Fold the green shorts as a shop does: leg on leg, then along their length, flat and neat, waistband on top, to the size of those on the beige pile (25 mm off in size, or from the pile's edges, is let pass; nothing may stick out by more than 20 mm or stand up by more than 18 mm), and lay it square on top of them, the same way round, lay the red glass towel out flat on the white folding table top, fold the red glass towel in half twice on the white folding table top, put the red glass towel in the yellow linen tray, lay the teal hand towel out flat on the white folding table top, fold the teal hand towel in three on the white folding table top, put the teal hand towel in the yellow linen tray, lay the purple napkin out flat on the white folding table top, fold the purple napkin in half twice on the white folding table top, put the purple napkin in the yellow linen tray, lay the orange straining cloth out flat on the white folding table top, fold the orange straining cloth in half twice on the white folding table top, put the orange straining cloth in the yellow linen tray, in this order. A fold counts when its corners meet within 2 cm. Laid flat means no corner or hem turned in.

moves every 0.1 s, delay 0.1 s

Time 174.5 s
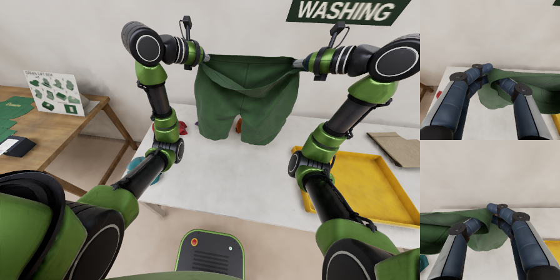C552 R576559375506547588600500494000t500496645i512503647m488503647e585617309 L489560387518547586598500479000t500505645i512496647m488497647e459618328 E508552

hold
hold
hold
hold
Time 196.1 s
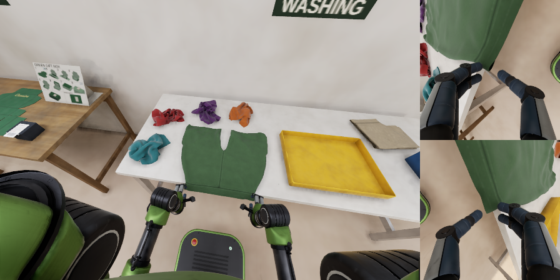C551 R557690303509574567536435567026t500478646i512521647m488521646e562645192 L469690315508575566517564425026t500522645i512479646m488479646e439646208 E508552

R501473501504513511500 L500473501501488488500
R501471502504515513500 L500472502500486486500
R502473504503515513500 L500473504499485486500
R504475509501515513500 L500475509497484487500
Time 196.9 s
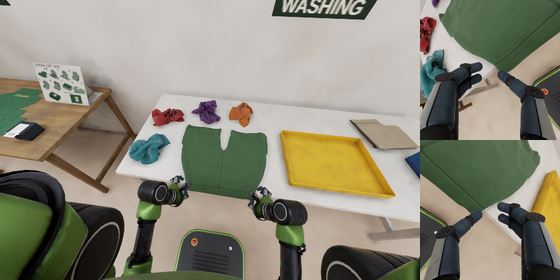C551 R559673308510574567572448546026t500478646i512521647m488521646e554648197 L469673319508574566557551436026t500522645i512479646m488479646e447648212 E508552

R517479538499516514500 L501479535495484487500
R518480541499516514500 L501480539495484487500
R519481543499516514500 L502481542495484488500
R520484545498516513500 L503483543495484488500
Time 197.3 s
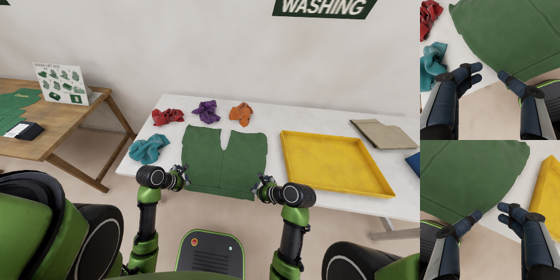C551 R565665320510577563587463531026t500478646i512521647m488521646e554655216 L469665331507577563576537446026t500522645i512479646m488479646e450654228 E508552

R521486547498516513500 L503485544495484487500
R521489547499516513500 L502488543495484487500
R521491546499515513500t500499500i500501500m500501500 L502491543495485488500t500501500i500499500m500499500
R521493546499514512500 L503494542495487489500
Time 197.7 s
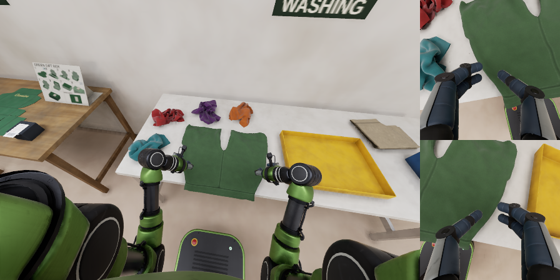C551 R572660336509580559597478514026t500478646i512521647m488521646e560657236 L470660346507580559589521461026t500522645i512479646m488479646e451657246 E508552

R521495546498511509500t500497500i500503500m500503500 L503496542496489492500t500503500i500497500m500497500
R521498548497508506500 L504498542497492494500m500498500
R522499550496506504500t500496500i500504500m500504500 L504498543497494496500t500504500i500496500m500496500
R522500551496505503500 L504499543497495497500
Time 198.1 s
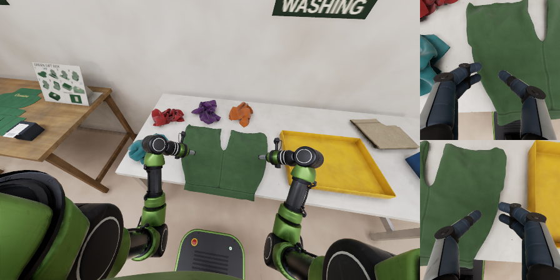C551 R579659353508583555600491500031t500476646i512523647m488523646e566656253 L471659361507583555596509473030t500524645i512477646m488477646e450657262 E508552

R522500550496504503500t500496500i500504500m500504500 L504498543497496498500t500504500i500496500m500496500
R522501550496504503500 L505499543497496499500
R522501550497504502500t500497500i500503500m500503500 L506499542498497499500t500503500i500497500m500497500
R521502550497503502500 L506499542498497498500
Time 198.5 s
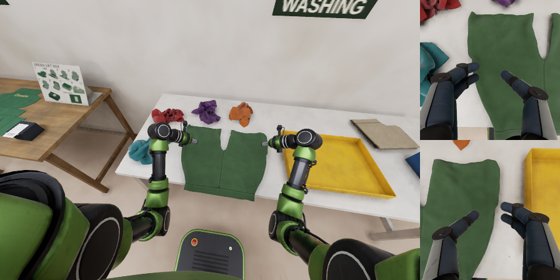C551 R587660370507586550600495495038t500472646i512527647m488527647e573650270 L472659376507585552597505478038t500528645i512473647m488473647e451654276 E508552

R521504550497503502500t500497500i500503500m500503500 L505498542498497498500t500503500i500497500m500497500
R521506550497503502500 L505498541497497498500
R521507549497504502500t500497500i500503500m500503500 L505498541497497499500t500504500i500497500m500497500
R520509549497503502500 L505499540498497499500
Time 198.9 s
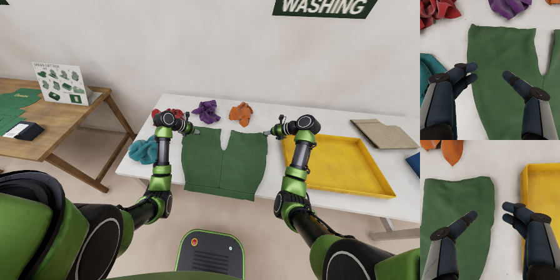C551 R594661389506589545600497491044t500469646i512530647m488530647e579642286 L474659391507587549598503482044t500531645i512470647m488470647e451649290 E508552

R520509547497503502500t500498500i500503500m500503500 L505499539498497498500i500497500m500497500
R517508540498503501500t500498500i500502500m500502500 L504499533499497498500i500498500m500498500
R513507531499502501500 L503499525499498499500
R507504518 L502499513
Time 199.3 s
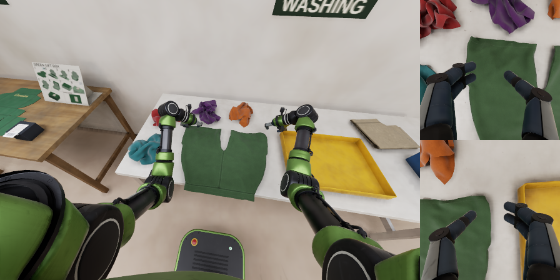C551 R601665405506591541599500488049t500467646i512532647m488533647e584628300 L475659405507588547599500485049t500534645i512468647m488468647e452643301 E508552

hold
hold
hold
R499499499500500500500
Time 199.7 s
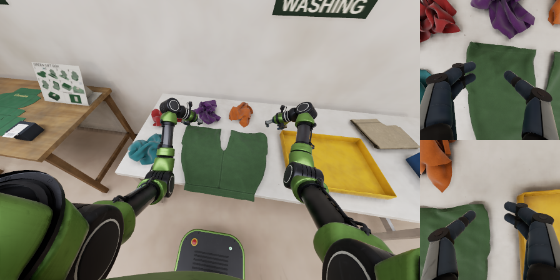C551 R603666410505591541599500487050t500466646i512533647m488533647e586624304 L476659408506588546599500486049t500534645i512467647m488467647e452641304 E508552

hold
hold
hold
hold
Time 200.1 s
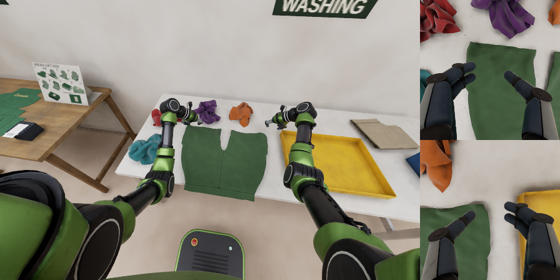C551 R603666410505591541599500487050t500466646i512533647m488533647e586623304 L476659409506588546599500486049t500534645i512467647m488467647e452641304 E508552

R499498498
R499498497 L499498498
hold
L499499499
hold
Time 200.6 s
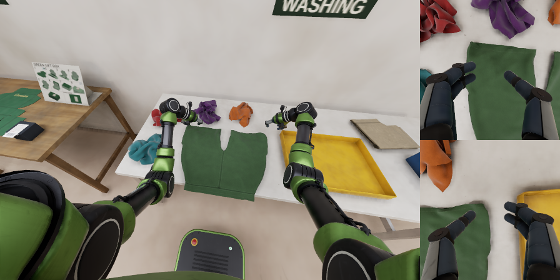C551 R602666410505591541599500487050t500466646i512533647m488533647e586624304 L476659408506588546599500486049t500534645i512467647m488467647e452641304 E508552

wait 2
B503503500
B511512500
B522524500
B530532500
